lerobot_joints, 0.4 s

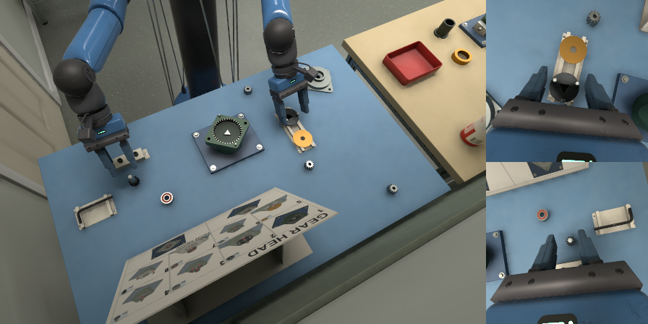R joints 14 -8 111 16 -71 153, 501 -263 96, 57 12 -82, 20 -98 0, 40. L joints -12 -21 114 -18 -64 -146, 416 210 50, 53 18 -83, 32 -95 0, 67. Torso joints 804. Base. Camera 832 -62 763, -38 12 -92, 23 97 3
{"right_j1.pos": 14.1, "right_j2.pos": -8.0, "right_j3.pos": 110.8, "right_j4.pos": 15.6, "right_j5.pos": -71.0, "right_j6.pos": 153.3, "right_grip.pos": 42, "left_j1.pos": -11.7, "left_j2.pos": -21.1, "left_j3.pos": 114.1, "left_j4.pos": -18.1, "left_j5.pos": -64.1, "left_j6.pos": -145.8, "left_grip.pos": 71, "t1.pos": 804.3, "forward.pos": 0.0, "left.pos": 0.0, "turn_left.pos": 0.0}

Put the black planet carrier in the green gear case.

{"right_j1.pos": 14.1, "right_j2.pos": -8.0, "right_j3.pos": 110.8, "right_j4.pos": 15.6, "right_j5.pos": -70.9, "right_j6.pos": 153.3, "right_grip.pos": 42, "left_j1.pos": -11.6, "left_j2.pos": -21.0, "left_j3.pos": 113.0, "left_j4.pos": -18.1, "left_j5.pos": -63.1, "left_j6.pos": -145.8, "left_grip.pos": 29, "t1.pos": 804.3, "forward.pos": 0.1, "left.pos": 0.1, "turn_left.pos": 0.0}
